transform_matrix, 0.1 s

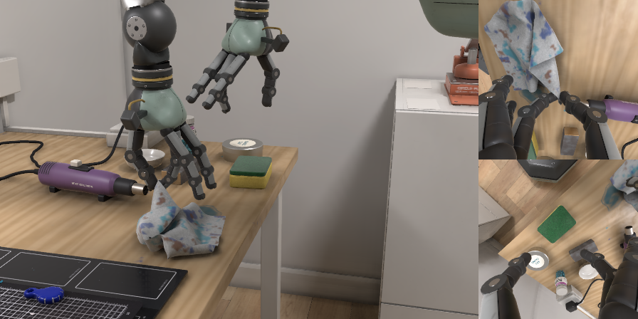R 514 115 145, 5 5 -100, -18 98 4, 79, tips 0 -54 145, 23 103 129, 0 43 146, -23 103 129. L 427 323 60, 0 -1 -100, 76 65 -1, 0, tips 0 10 146, 23 -77 145, 0 -5 148, -23 -78 145. Camera -371 639 366, 82 -48 -31, -50 -86 -1
right matrix: -0.982 -0.178 0.054 0.514 -0.176 0.983 0.051 0.115 -0.062 0.040 -0.997 0.145; gripper: 0.079; thumb: 0.000 -0.054 0.145; index: 0.023 0.103 0.129; middle: 0.000 0.043 0.146; ring: -0.023 0.103 0.129
left matrix: -0.651 0.759 -0.001 0.427 0.759 0.651 -0.007 0.323 -0.004 -0.005 -1.000 0.060; gripper: 0.000; thumb: 0.000 0.010 0.146; index: 0.023 -0.077 0.145; middle: 0.000 -0.005 0.148; ring: -0.023 -0.078 0.145

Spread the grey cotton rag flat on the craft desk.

right matrix: -0.968 -0.240 0.070 0.502 -0.235 0.969 0.071 0.118 -0.085 0.052 -0.995 0.142; gripper: 0.061; thumb: 0.000 -0.045 0.145; index: 0.023 0.102 0.129; middle: 0.000 0.032 0.146; ring: -0.023 0.102 0.129
left matrix: -0.534 0.845 -0.003 0.428 0.845 0.534 -0.007 0.325 -0.004 -0.007 -1.000 0.064; thumb: 0.000 -0.015 0.132; middle: 0.000 0.031 0.123
